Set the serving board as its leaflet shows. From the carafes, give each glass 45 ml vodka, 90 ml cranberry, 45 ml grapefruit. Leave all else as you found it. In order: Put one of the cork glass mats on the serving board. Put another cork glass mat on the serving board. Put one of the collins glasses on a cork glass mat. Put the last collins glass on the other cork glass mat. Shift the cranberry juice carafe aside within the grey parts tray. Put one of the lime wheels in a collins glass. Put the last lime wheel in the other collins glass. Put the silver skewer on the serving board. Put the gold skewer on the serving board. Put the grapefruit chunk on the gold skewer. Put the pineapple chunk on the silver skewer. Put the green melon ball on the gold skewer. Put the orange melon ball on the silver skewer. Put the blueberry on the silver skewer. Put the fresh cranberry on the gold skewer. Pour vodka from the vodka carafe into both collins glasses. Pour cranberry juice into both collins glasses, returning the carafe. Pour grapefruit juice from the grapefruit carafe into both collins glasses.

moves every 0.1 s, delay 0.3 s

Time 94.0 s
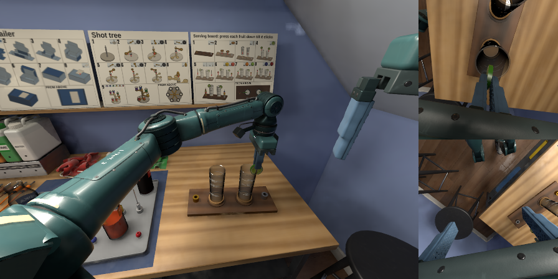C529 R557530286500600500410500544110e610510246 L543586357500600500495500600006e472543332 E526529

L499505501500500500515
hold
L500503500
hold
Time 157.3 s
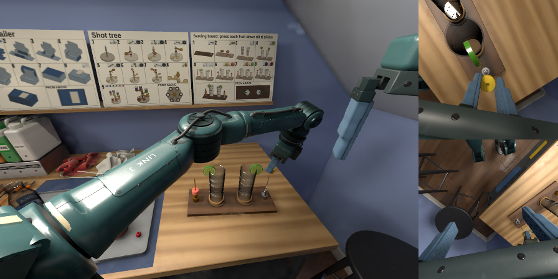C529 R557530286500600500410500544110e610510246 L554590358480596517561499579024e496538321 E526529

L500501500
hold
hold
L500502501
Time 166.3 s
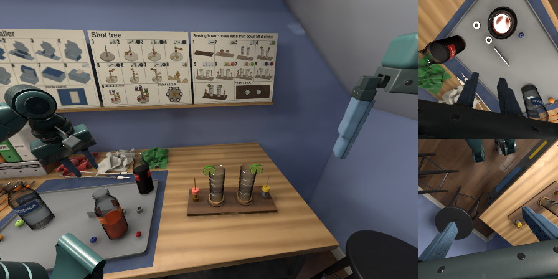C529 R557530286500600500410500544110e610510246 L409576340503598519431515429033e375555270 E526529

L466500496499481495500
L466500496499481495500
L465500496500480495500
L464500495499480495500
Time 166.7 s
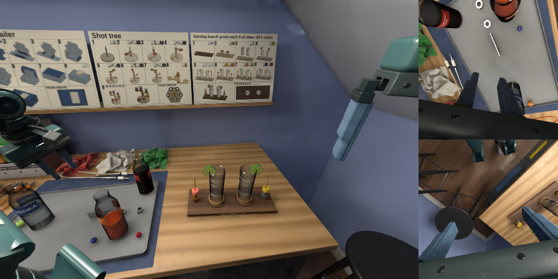C529 R557531286500600500410500544110e611510246 L394577339505598518455519413033e374551262 E526529

L464500495499480495500
L464500496499481495500
L465500496498481495500
L466500495498481495500e499490499
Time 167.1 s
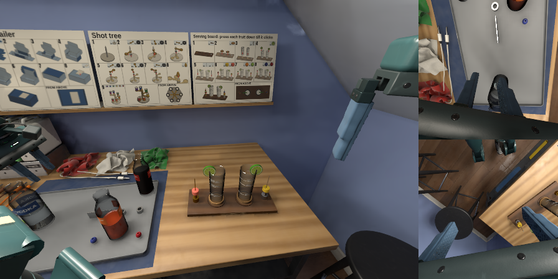C529 R557531286500600500410500544110e611510246 L380576337508598519483520403033e373551257 E526529

L466499495498481495500
L468499495498482496500
L480500497499488497500
L493500499
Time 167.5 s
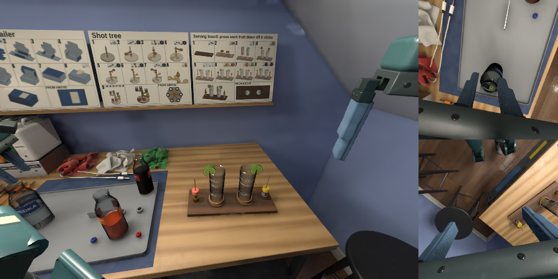C529 R557530286500600500410500544110e611510246 L365576335510598519512517402033e373548256 E526529

hold
hold
L487501499499492498500
L474504498498485496500
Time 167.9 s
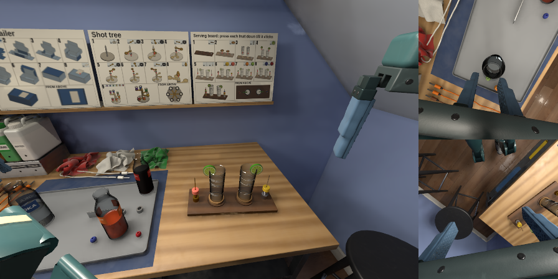C529 R557530286500600500410500544110e610510246 L356576334512597519530515406033e373547256 E526529

L469512497498481495500
L473522496498481495500
L482537497498482495500
L490550498498483495500
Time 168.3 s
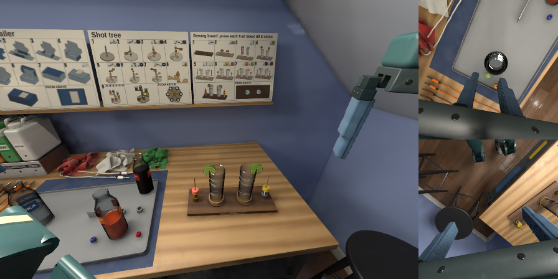C529 R557530286500600500410500544110e610510246 L351576334512597519540513409033e373546258 E526529

L497557498498484496500
L500556499498486497500
L501548500499488497500
L501539501499490497500e501513502
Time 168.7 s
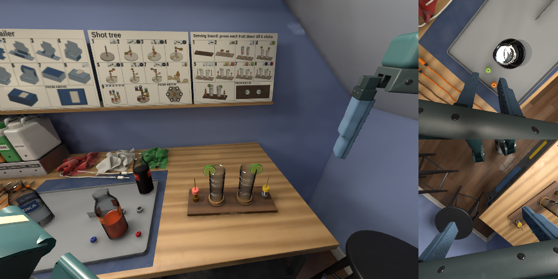C529 R557530286500600500410500544110e610510246 L343590332515597519563506422033e373549258 E526529

L500528501499493498500
L499518501500496499500
L499510500500498500500
L499506500500498500500
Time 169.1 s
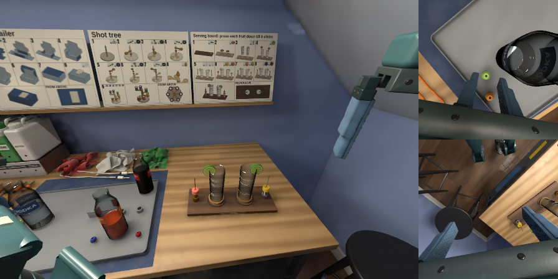C529 R557530286500600500410500544110e610510246 L343613332516597520577500436033e374555258 E526529

L500504500
hold
hold
hold
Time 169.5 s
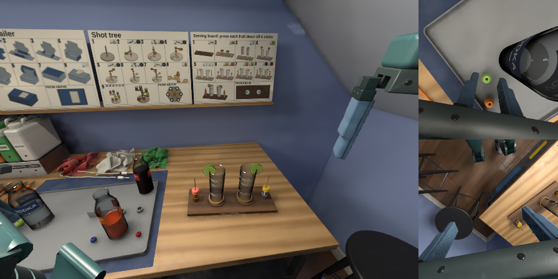C529 R557530286500600500410500544110e610510246 L343617332516597520579500439033e374556258 E526529

L499508500
L499517500
L499519500
L500515499
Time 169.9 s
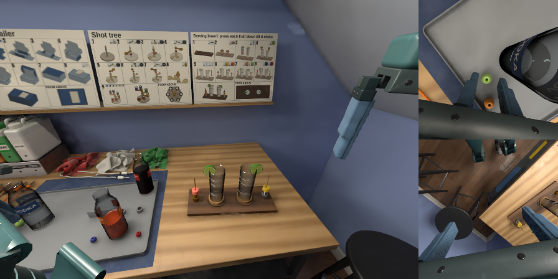C529 R557530286500600500410500544110e610510246 L343617332516597520579500439033e374556258 E526529

L500510500
L500506500
L500503500
hold
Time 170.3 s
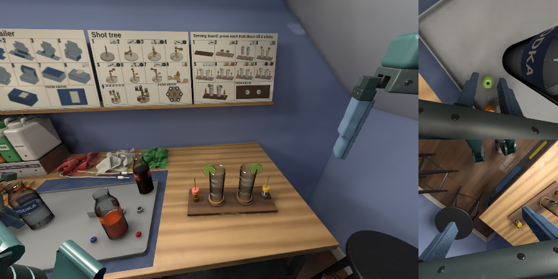C529 R557530286500600500410500544110e610510246 L343625332516597520579500439033e374558259 E526529

hold
L500500500500500500477
hold
hold
hold
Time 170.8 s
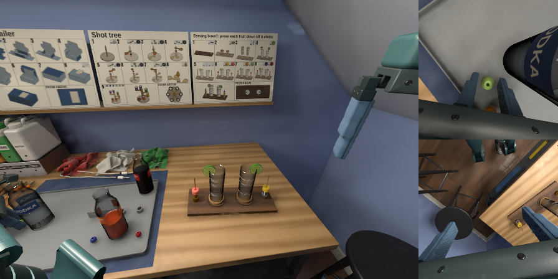C529 R557530286500600500410500544110e610510246 L343626332516597520579500439033e374558259 E526529

L500499500
L500492500
L500486500
L500485500
